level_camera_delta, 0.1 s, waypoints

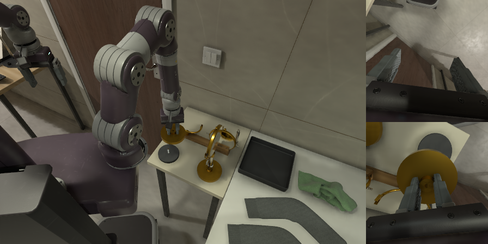R -44 740 625, 0 100 0, -100 0 -10, 27. L -478 472 626, 0 100 0, -100 0 -10, 94. Base. Camera 891, 0 74 68, 100 0 0

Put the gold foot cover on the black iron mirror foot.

R489517486500500500473 L501500501500500500500
